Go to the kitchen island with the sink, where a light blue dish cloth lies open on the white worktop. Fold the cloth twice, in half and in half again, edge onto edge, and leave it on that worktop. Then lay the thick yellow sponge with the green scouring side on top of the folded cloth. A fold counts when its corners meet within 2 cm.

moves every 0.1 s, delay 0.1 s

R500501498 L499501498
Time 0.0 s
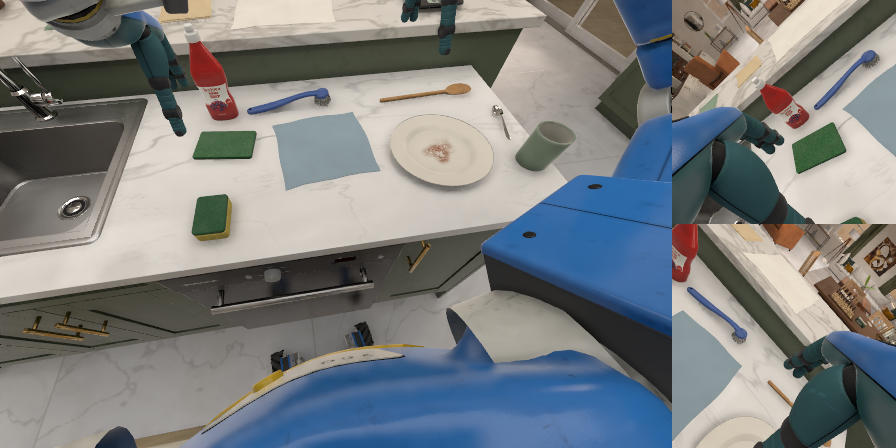C559 R536547367501600500469500595096t515488623i521606624m504606625e607545312 L443557334500600500531500405096t515512623i521394624m504394625e382532268

R500500498 B500496494
B498488480
L503500499 B497479466
B496476460
B497479465
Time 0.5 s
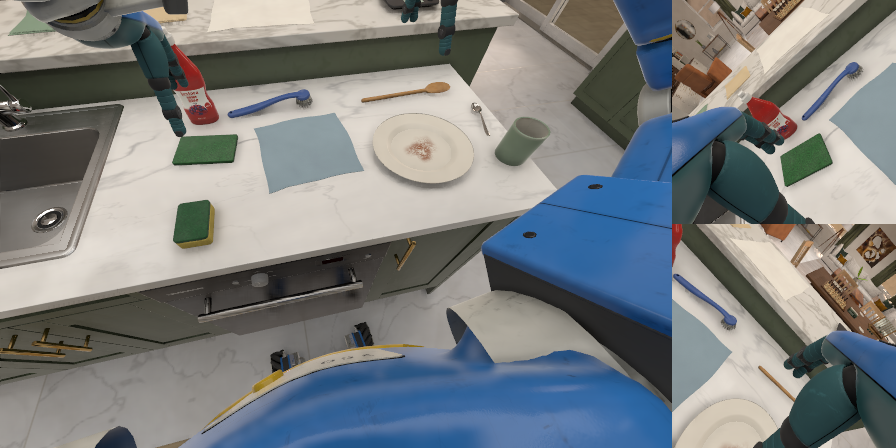C559 R536547367501600500469500595096t515488623i521606624m504606625e607545314 L444557334501600500531500405096t515512623i521394624m504394625e383532266

B498489482
hold
hold
hold
hold
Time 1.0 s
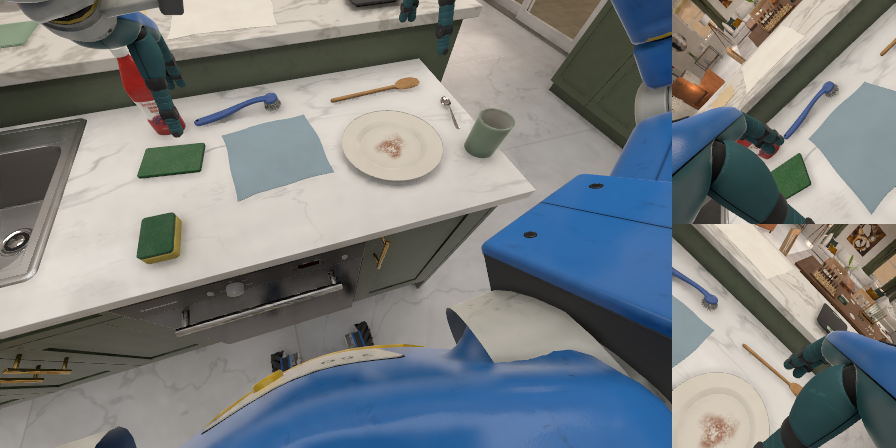C559 R535547366500600500469500595096t515488623i521606624m504606625e606544312 L442557334499600500531500405096t515512623i521394624m504394625e380532267

hold
hold
hold
hold
hold
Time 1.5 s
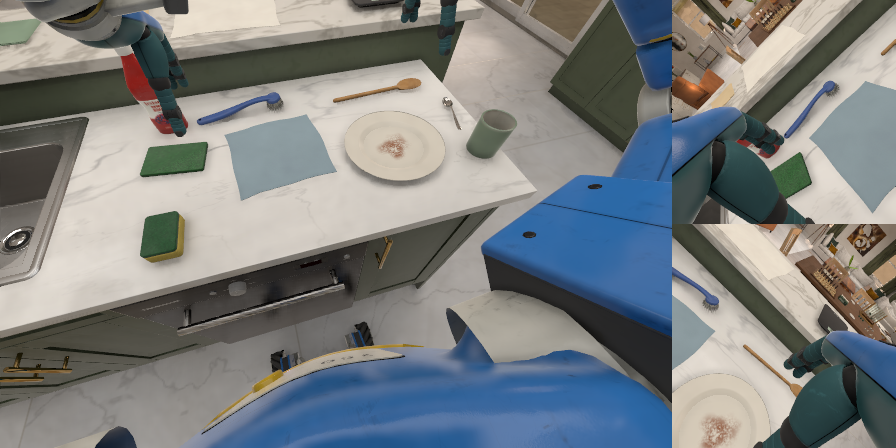C559 R536547367500600500469500595096t515488623i521606624m504606625e606545312 L443557334499600500531500405096t515512623i521394624m504394625e381532268

R497500497
R497501497500500500500
R496503496498500502500
R493505495496500505500e494505506
R488507494494500507500e494504506
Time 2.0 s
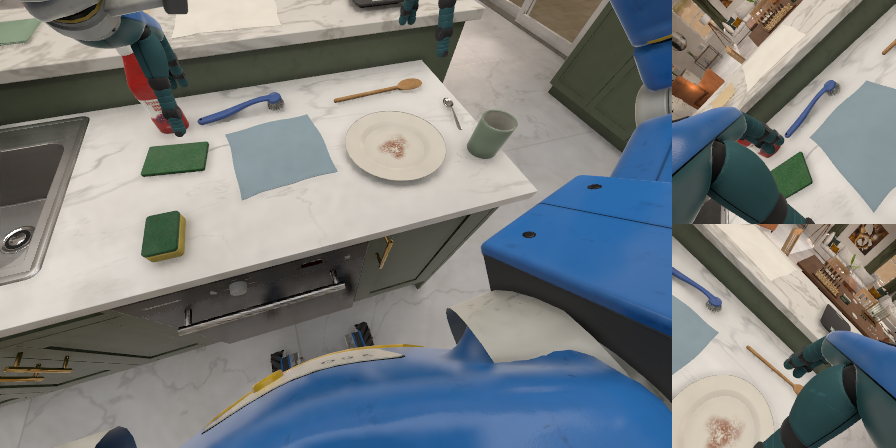C559 R535548366498600498469502595096t515488623i521606624m504606625e607545312 L443557334500600500531500405096t515512623i521394624m504394625e382532268

R484509492492501509500e494504506
R479510489490502512500e494506506
R475511486487502515500e492508507
R472511484483503517500e493509508
R470511482480504518500e493508508
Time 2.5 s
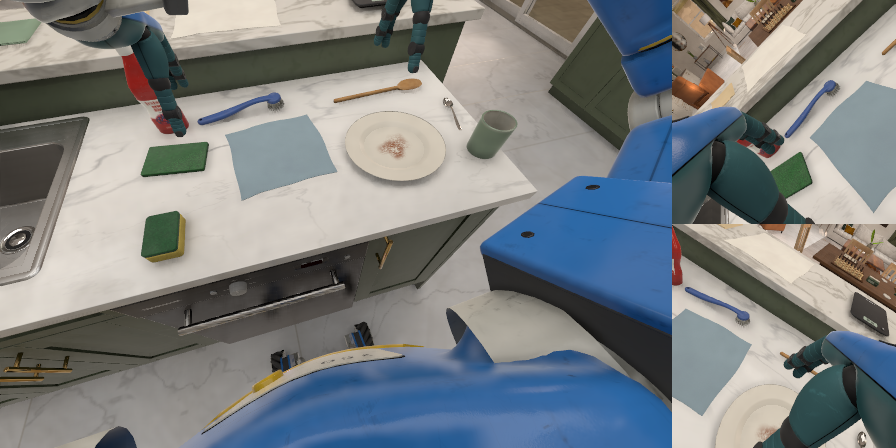C559 R523553360477595479470514594096t515488623i521606624m504606625e607546313 L443557334500600500531500405096t515512623i521394624m504394625e382532268

R468508480477506520500e493508507
R467505478472508521500e494510506
R466501478468510522500e491511508
R467497479464512522500e492512507
R468493481459513521500e492512507
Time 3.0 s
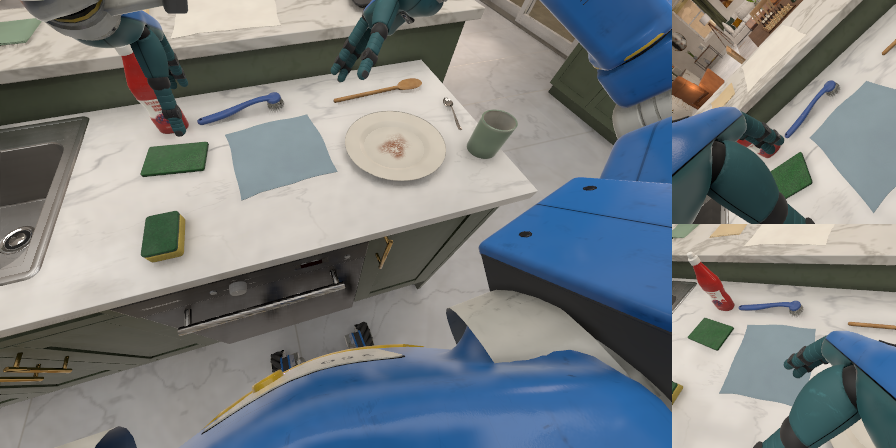C559 R504554349441559445472549583096t515488623i521606624m504606625e606549313 L443557334500600500531500405096t515512623i521394624m504394625e382532268

R470488486455515520500e490512508
R473485493451517519500e491514507
R477484501446518518500e493514505
R480485510442518516500e490514507
R484488520438517514500e490515507
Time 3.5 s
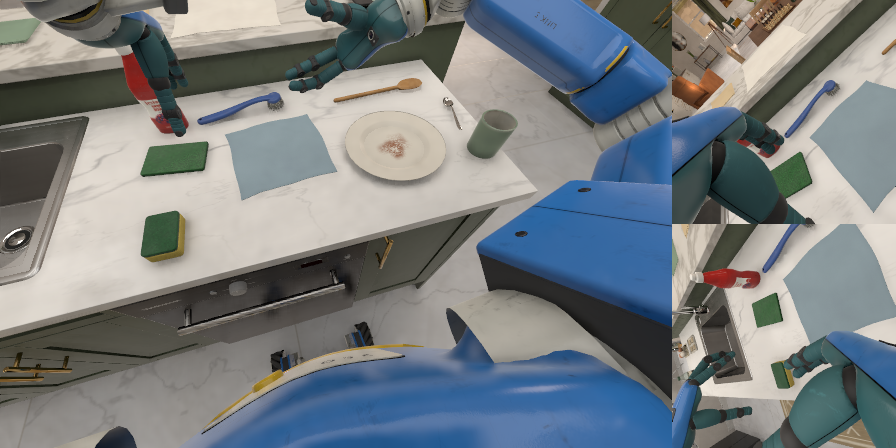C559 R488544346416479451464590524096t515488623i521606624m504606625e605554314 L443557334500600500531500405096t515512623i521394624m504394625e382532268

R488494529435517513500e491514506
R491500538432518512500e490515506
R494508545428518512500e490515506
R497517549427517512500e488515507 L500501498
R499524553425518513500e487513508
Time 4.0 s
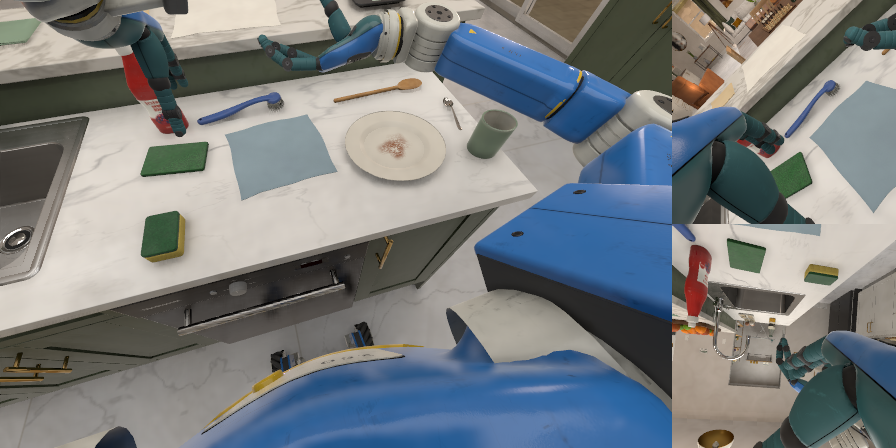C559 R483542370423448537438550440096t515488623i521606624m504606625e603560315 L443557334500600500531500405096t515512623i521394624m504394625e382532268

R500528552425519514500e486510509
R500529545432519514500e484506511
R499526536439519513500
R498523526446519512500
R498519517452519510500e480502513
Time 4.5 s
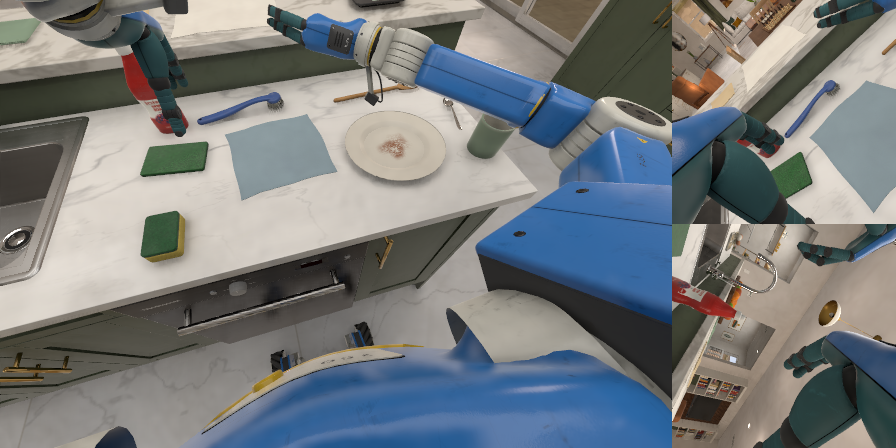C559 R484560397452520585418456464096t515488623i521606624m504606625e598564318 L443557334500600500531500405096t515512623i521394624m504394625e382532268

R498517511456518509500e481497513
R498515505460518508500e480494514
R498515500464518506500
R500514496467517504500
R501513492469516502500
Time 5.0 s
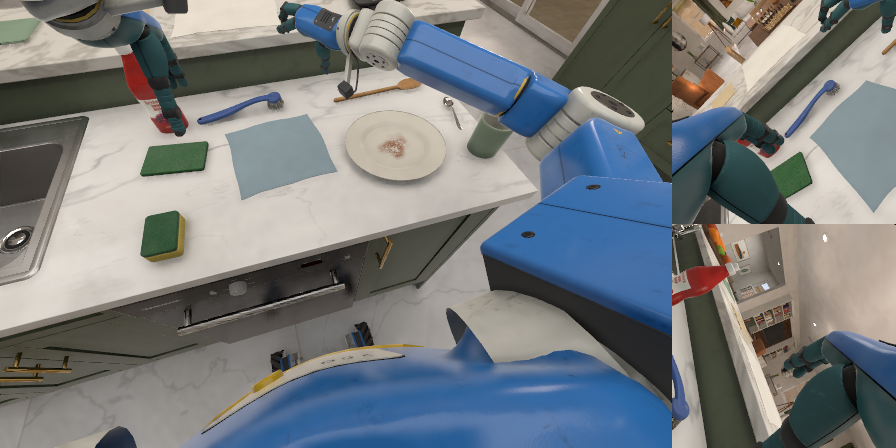C559 R484571401471574561426442534096t515488623i521606624m504606625e590563323 L443557334500600500531500405096t515512623i521394624m504394625e382532268

R503511490473516500500
R504510489476516499500
R505508489479515498500
R505506488482513497500
R506504488485512496500e481498508
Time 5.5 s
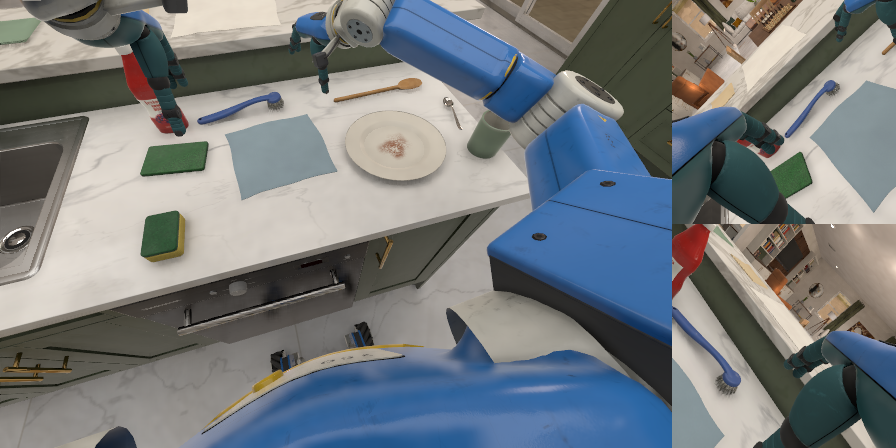C559 R486577395484595527442468575096t515488623i521606624m504606625e584560327 L443557334500600500531500405096t515512623i521394624m504394625e382532268

R507502489486511495500e482499507
R507501489488510495500e482499507
R507501490490509495500e484499506
R506500491492507496500e486499505
R505499492494506496500e486498505
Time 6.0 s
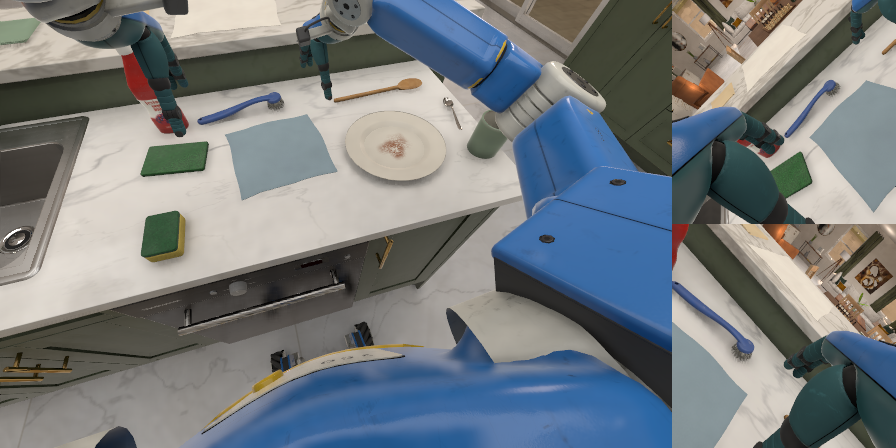C559 R490579389495600507456491590096t515488623i521606624m504606625e578559330 L443557334500600500531500405096t515512623i521394624m504394625e382532268

R505499493495505497500e488500504
R503500494496504498500
R502500496498502498500
R501500497499501499500
hold
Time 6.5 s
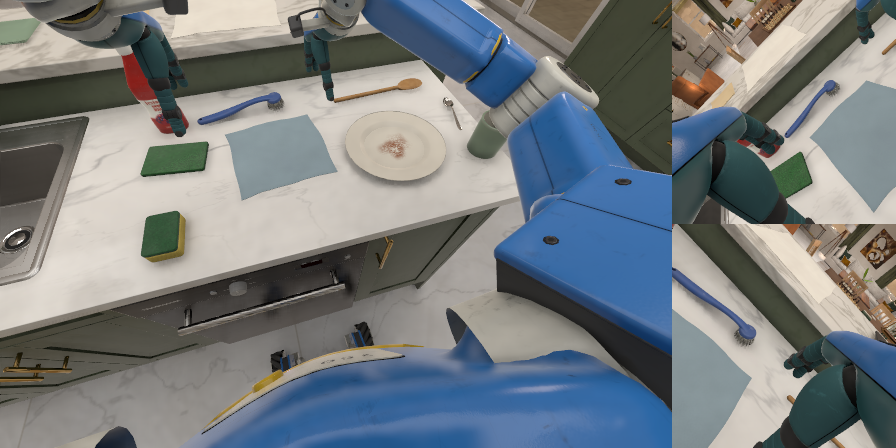C559 R492578386500600500462500593096t515488623i521606624m504606625e576558331 L443557334500600500531500405096t515512623i521394624m504394625e382532268

hold
hold
hold
R501500498
R501500497
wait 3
R500505495t500509501i500491501m500490500 L501508501t500491501i500509501m500509500
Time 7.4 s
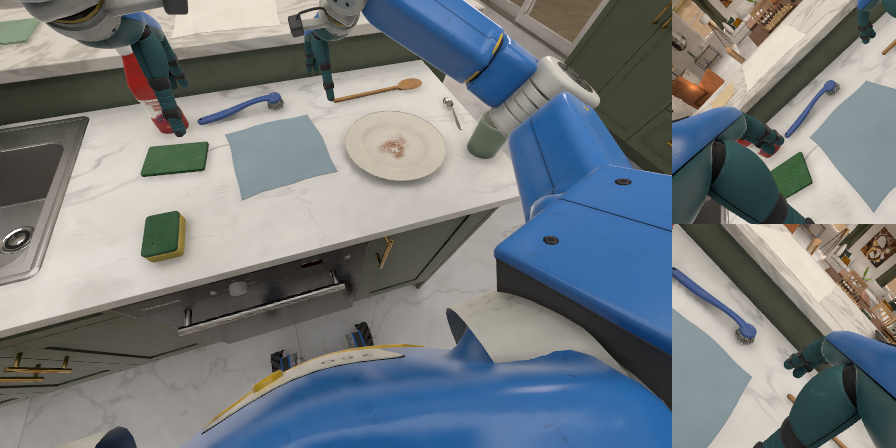C559 R492578386500600500463500593096t515488623i521606624m504606625e576558331 L443557334500600500531500405096t515512623i521394624m504394625e382532268

R499509491t500512501i500488501m500488500 L502517504500499500500t500489501i500512501m500512500
R497514487t500514501i500487500m500488500 L503526507t500486501i500513500m500512500
R497516484t500512500i500489500m500488500 L504531509500499500500t500488500i500511500m500512500
R496518482t500512500i500488500m500488500 L504533510500498500500t500488500i500512500m500512500
R496518482t500512500i500488500m500488500 L504534511t500488500i500512500m500512500
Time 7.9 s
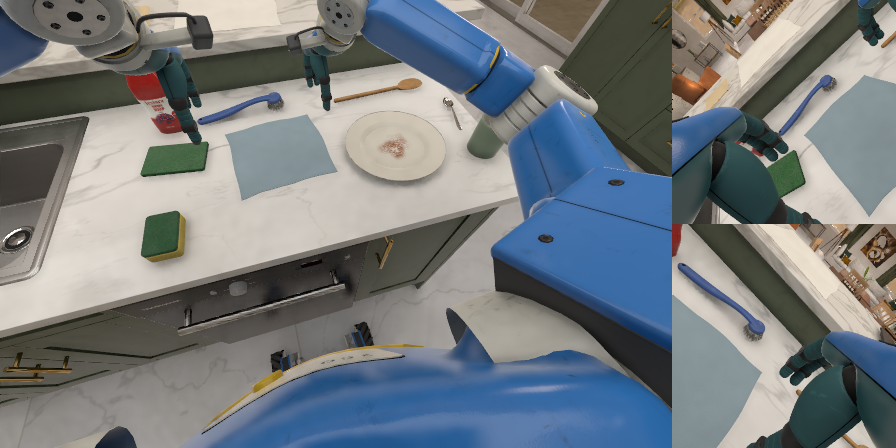C559 R491583381500600500463500593072t515503625i521590625m504591625e577561330 L444567337500600500532500405073t515497625i521410625m504408625e383537270

R496518483t500504500i500498500m500499500 L505534510501499500500t500496500i500502500m500501500
R496519483t501517498i500490499m500495499 L504534510501498500500t501483498i500510499m500505499
R496519484t500503500i500497500m500496500 L504534510t500497500i500503500m500505500
R496521486500500499500 L503533511500498500500m500505500e508517509
R496522491 L502533512e509516509
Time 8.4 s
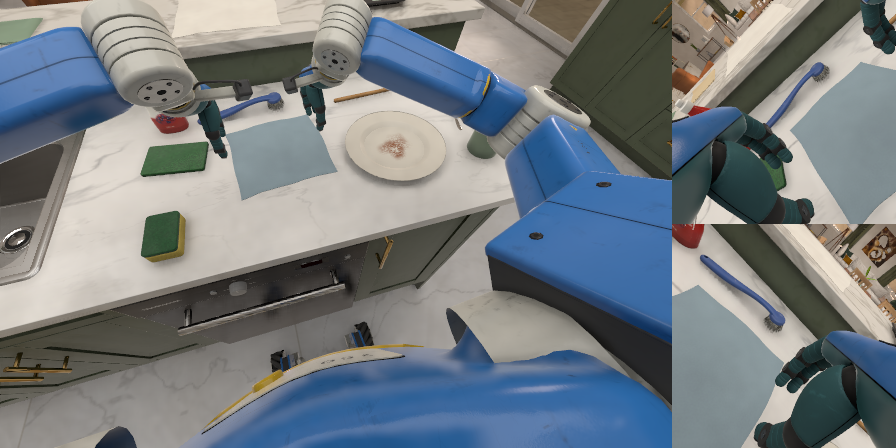C559 R489593373500600500463500593042t516520624i521576625m504580625e578567328 L447585344499600500535500406043t516480624i521424625m504420625e385547274

R497523496m500499500 L501532514501499500500
R497523501 L498531515501499499500
R497522506 L496530517
R497520511 L493529519
R498517514 L492526519
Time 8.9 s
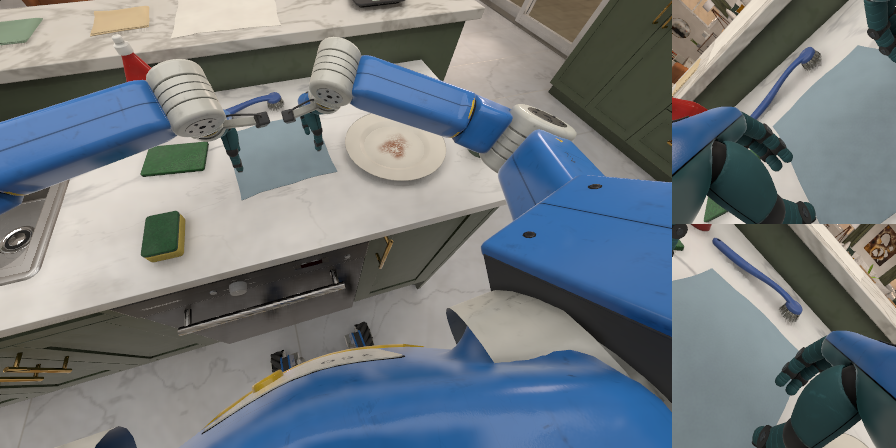C559 R487605372501600500463500593047t515516625i521577625m504578625e577572327 L446602353500600500537500407047t515484625i521423625m504422625e388555277

R498514511 L492520515
R499509508 L494513510
L497506505
hold
hold
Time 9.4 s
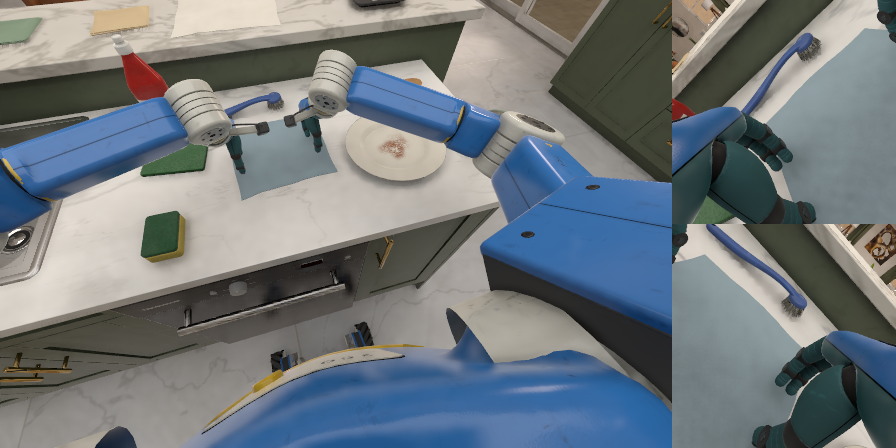C559 R486611378501600500463500593047t515516625i521577625m504578625e575575327 L443611360500600500537500407047t515484625i521423625m504422625e390560278

hold
hold
R500501499
L501501497
hold
hold
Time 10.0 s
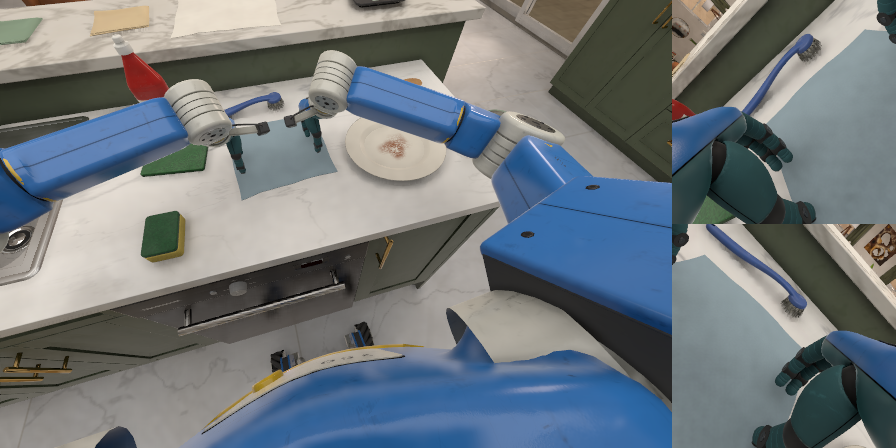C559 R486611378500600500463500593047t515516625i521577625m504578625e575575327 L443611360500600500537500407047t515484625i521423625m504422625e390560278

hold
R500500500 L500501500
R500501502 L499501502
R500502503 L499502503
R500502503 L498502503
R500502503500501501500 L498503503
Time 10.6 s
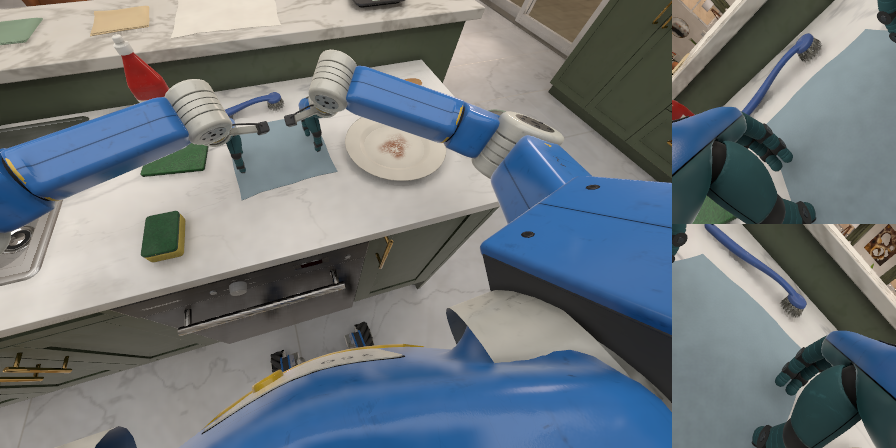C559 R486612379500600500463500593047t515516625i521577625m504578625e575575327 L443612361500600500537500407047t515484625i521423625m504422625e390560278

R500503503 L499503503
R500504503 L499504503e506499506
R500504503 L498504503e506499506
R500504503 L498504502e506503505
R500503503 L499504501500500500500
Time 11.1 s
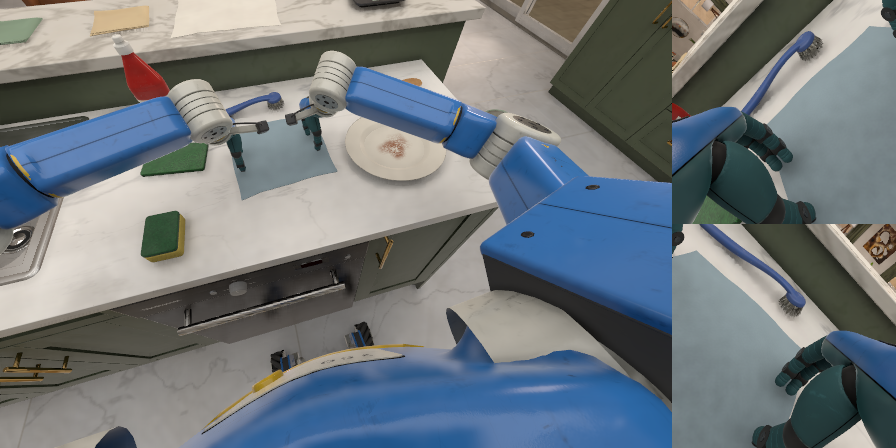C559 R486613382500600500463500593047t515516625i521577625m504578625e574575327 L441613364500600500537500407047t515484625i521423625m504422625e391560279

R499503503 L498504502
R499504503 L498504502
R500504503 L498504502
R500504502 L498504502
R500504502 L498504502
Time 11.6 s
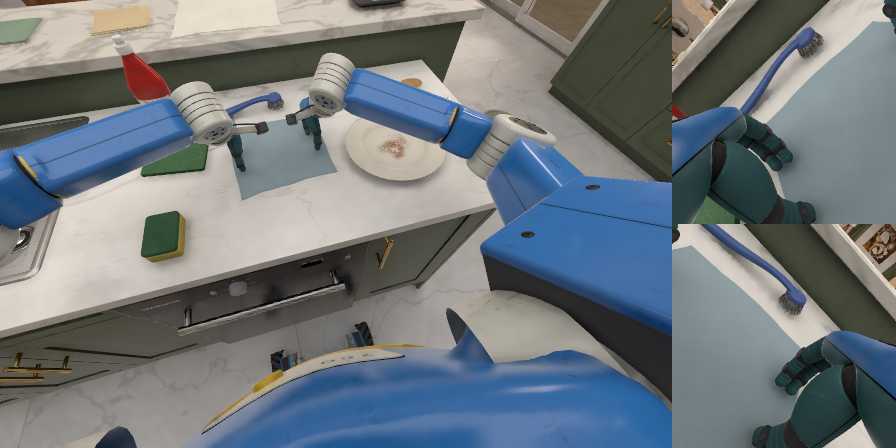C559 R486615384500600500464500593047t515516625i521577625m504578625e573576327 L441615365500600500537500407047t515484625i521423625m504422625e392561279

R500504503 L498504502
R501500498 L500500498
L501500497i500499500
hold
hold
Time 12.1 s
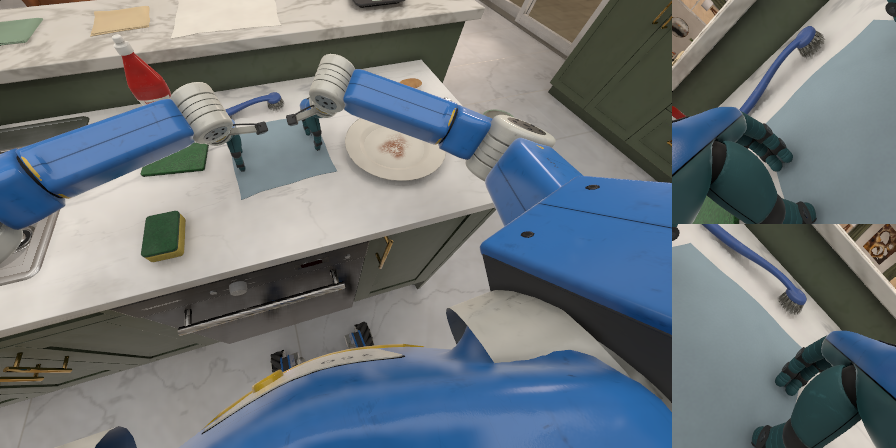C559 R486616385500600500463500593047t515515625i521577625m504578625e573576327 L440616366500600500537500407047t515485625i521423625m504422625e392561279

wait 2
R501503498 L501503498
R501505498 L501506498
R501505498
hold
R500505499
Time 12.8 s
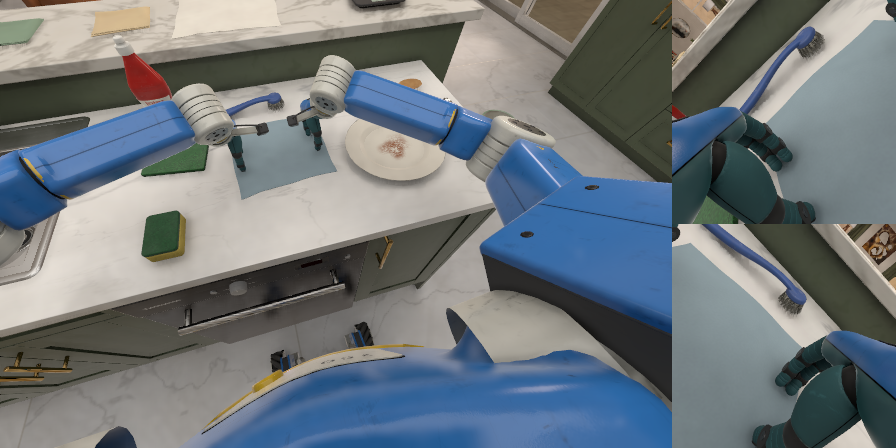C559 R486616385499600500464500593046t516517624i521577625m504578625e573577327 L440616367500600501537501407047t515484624i521422625m504422625e392562280

Rt499499500 Li500501500
Rt499505500i500495500m500495500 Lt500495500i500505500m500505500
Rt500505500
Ri500495500m500495500 Li500505500
R500506500t500504500i500495500m500495500 Lt500495500i500505500m500504500
Rt500504500i500495500m500495500 Li500505500m500504500
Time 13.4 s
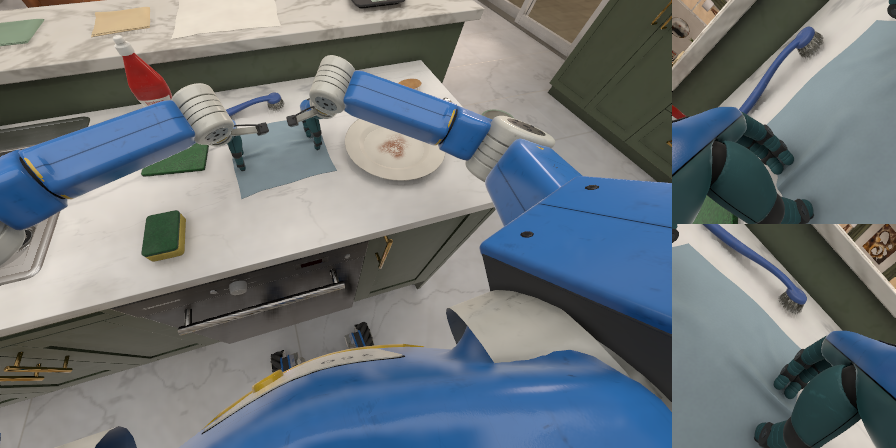C559 R486616385499600500464500593038t515519624i521572625m504572625e573577328 L440616367500600500537500407039t515481624i521427625m504427625e392562280

Rt500505500i500495500m500495500 L500506499t500495500i500505500m500504500
Rt500505500i500495500m500495500 Lt500495500i500505500m500504500
Rt500505500i500495500m500495500 Lt501495500i500505500m500504501
Rt500506500i500495500m500495500 Lt501494500i500505500m500504501
Rt500506500i500495500m500495500 Lt501494500i500505500m500505500
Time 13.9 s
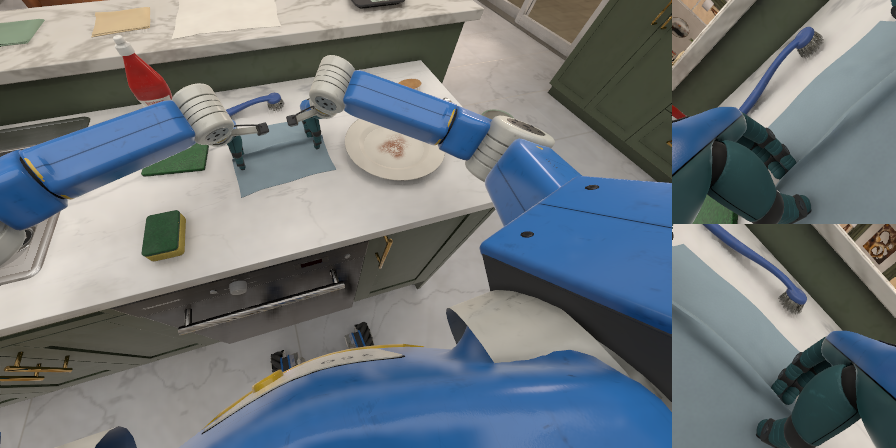C559 R486616385499600500464500593026t515523625i521564625m504564625e572577328 L440616367500600500537500407027t515476625i521435625m504433625e392562280

R500506500t500506500i500495500m500495500 Lt500494500i500505500m500505500
Rt500506500i500495500m500495500 Lt500494500i500505500m500505500
Rt500506500i500495500m500495500 Lt500494500i500506500m500505500
Rt501507500i500494500m500495500 L499506500t500494500i500506500m500505500
Rt501507500i500494500m500495500 Lt500493500i500506500m500505500
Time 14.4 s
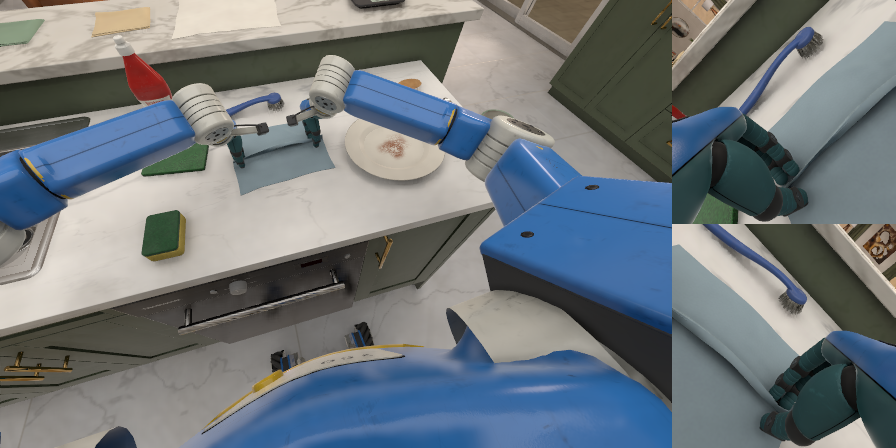C559 R486616385499600500464500593011t515530625i521557626m504557625e572577328 L440616367500600500537500407012t515469625i521443626m504441625e392562281

Rt501507500i500494500m500495500 Lt500493500i500506500m500505500
R500506500t500507499i500494499m500495500 L499506500t500492499i500506499m500505500
Rt500508499i500494498m500495500 Lt500492499i500507498m500505500
Rt500507500m500495500 Lt500497499m500505500
Rt501510497i499494498m500498498 Lm500505500
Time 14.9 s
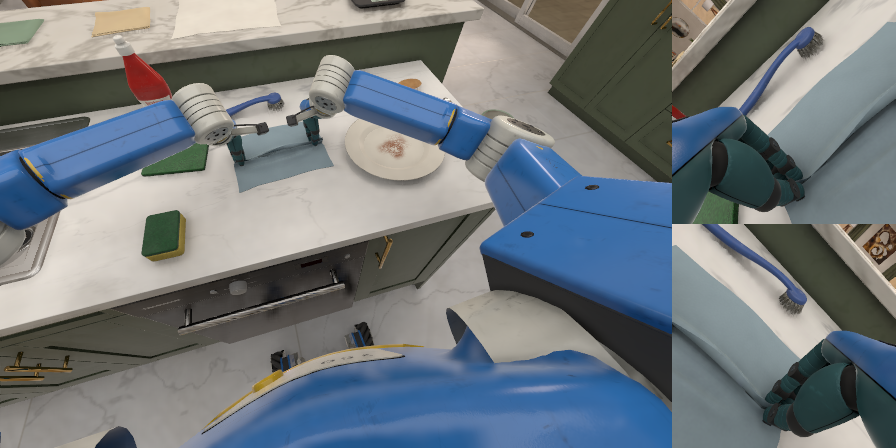C559 R486616385499600500463500593000t515537625i521550625m504550626e572577328 L440616367500600500537500407000t515463625i521449626m504448626e392562280

R501506500t503524490i498484493m500493495 Lt502484495i499509497m500504498
Rt505536482i497476488m501488493 L500505499t503470488i498517492m500507495
Rt505538480i497474486m501487493 Lt505461480i497523488m501510493
L499506499t505462480i497524487m501511493
hold
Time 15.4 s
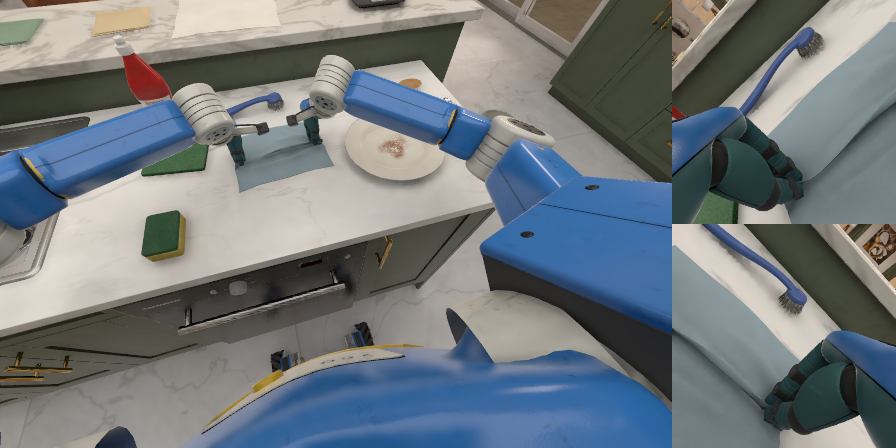C559 R486616385499600500463500593000t515538625i521548625m505548625e573577327 L441616367500600500537500407000t514461625i521451625m505450625e392562280

Rt505538480
Lt505462480
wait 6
R500499500497500498500 L500498500497500499500
R500491501494500497500 L499491501494500498500
R499481503492500497500 L498482503491500497500
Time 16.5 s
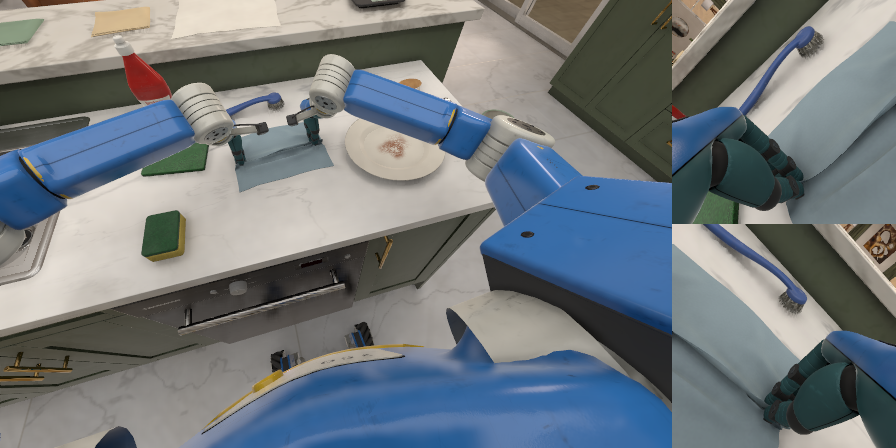C559 R486616385501600498464502593000t515538625i521548625m505548625e572576328 L440615366501600499537499407000t515461625i522451625m508450625e392561280

R499475502491501496500 L499476501490501497500
R499478500492501496500 L500477500492501497500
R500484499495500497500 L500484499494501498500
R500492499497500499500 L500492499
hold
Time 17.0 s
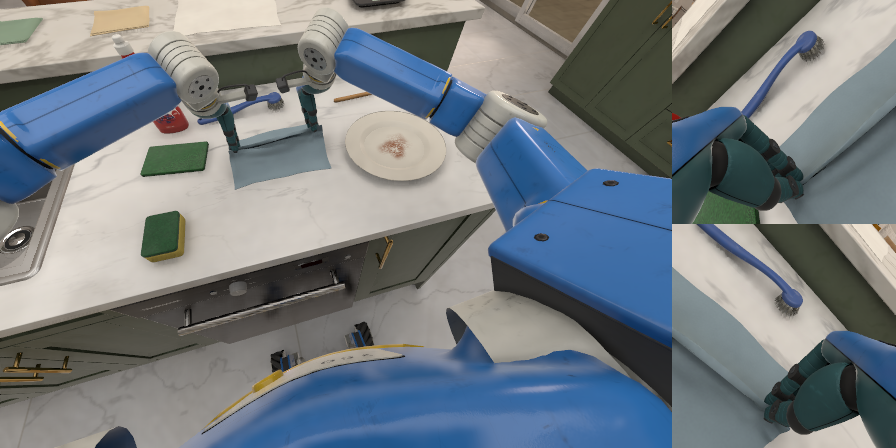C559 R486605385507599485465517592000t515539625i521548625m505548625e566569331 L440605367505599484535483408000t515461625i521451625m508450625e395555283

hold
hold
hold
hold
L499501498
hold
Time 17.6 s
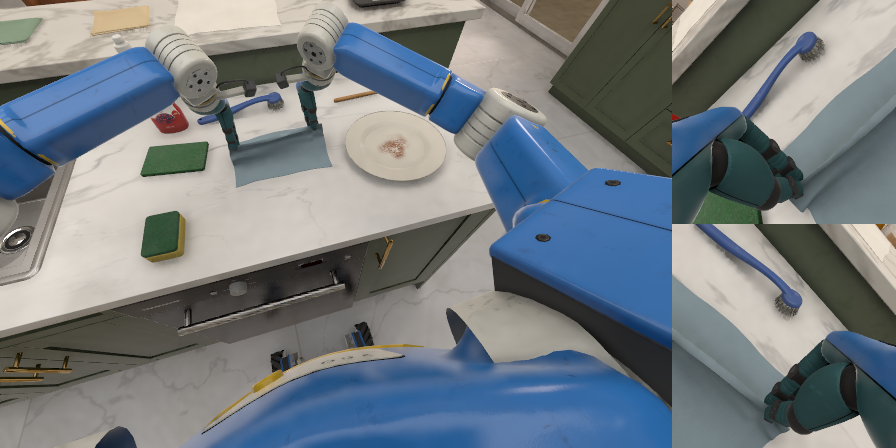C559 R486605385507598483465518592000t515539625i521548625m505548625e566568331 L440605367505598483535482408000t514461625i521451625m508450625e395555283

hold
hold
R500491500497500498500 L499492500496500498500
R499481502493500497500 L498482502493500496500
R497472505490500496500 L497472505490500495500
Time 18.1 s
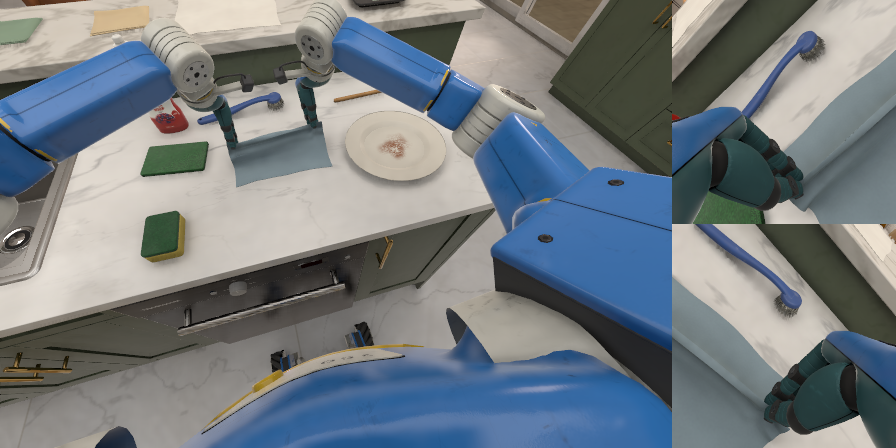C559 R486602386508598480465521591000t515539625i521548625m505548625e565567332 L440602367507598480535478409000t514461625i521451625m508450625e395554283

R497468507487500495500 L497468507487500495500
R496466508487500495500 L497466509487500495500
R496467508489500496500 L497467509489500496500
R497474506492500497500 L497474507492500497500
R498482503494500498500 L498483503494500498500
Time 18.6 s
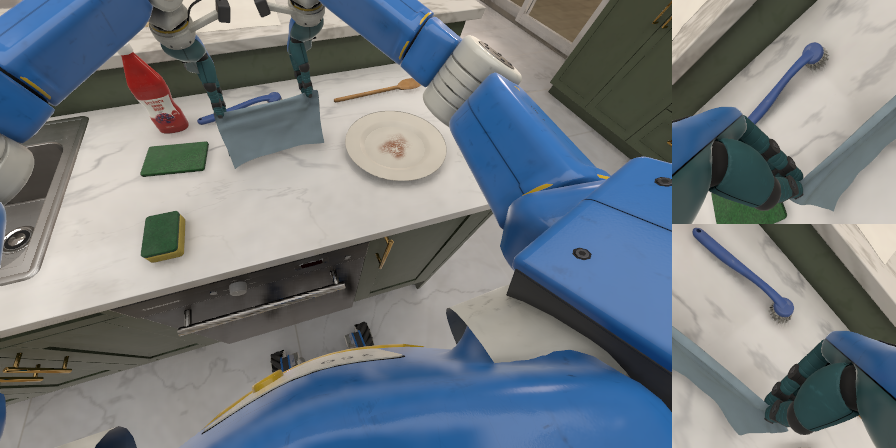C559 R484585390515590460468543584000t514539625i521548625m505548625e549553335 L438585371516590460532457416000t514461625i521451625m508450625e406545290

R500491500 L500491500
hold
hold
R501501498500500500500
L500501497500500499500
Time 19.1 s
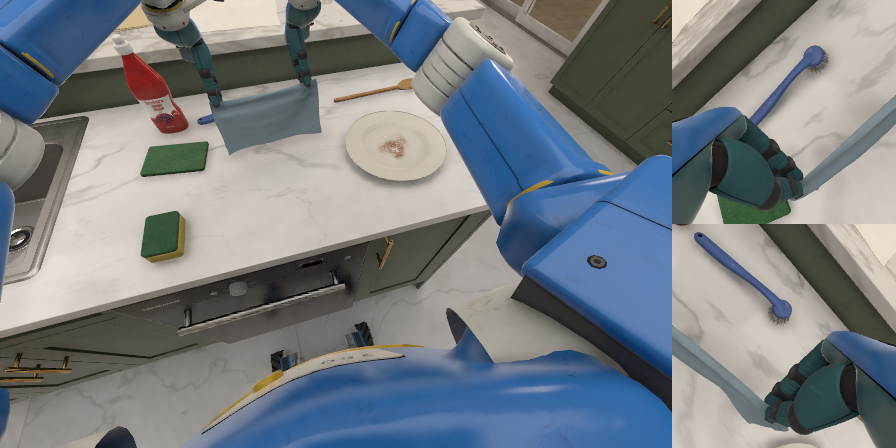C559 R484581391517588456468547583000t514539625i521548625m505548625e544549335 L438581373517588456532453418000t514461625i521451625m508450625e410541293

hold
hold
hold
hold
hold
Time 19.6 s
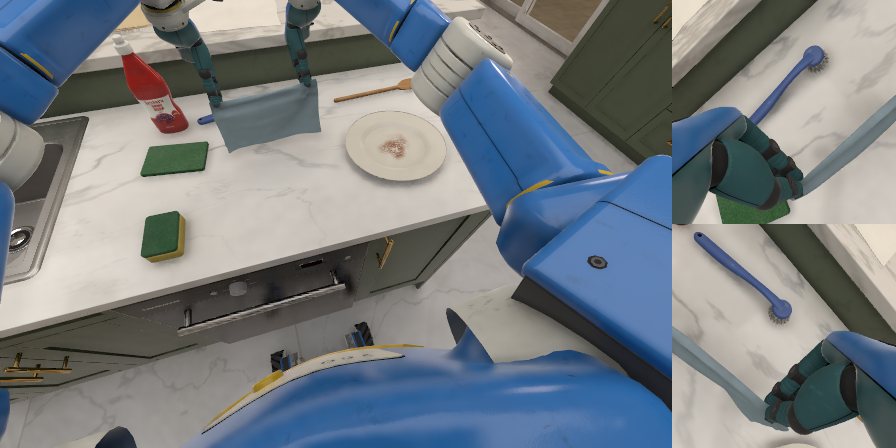C559 R484581391517588456468547583000t514539625i521548625m505548625e543548335 L438582373518588456531453418000t514461625i521451625m508450625e410542293

hold
hold
hold
hold
hold
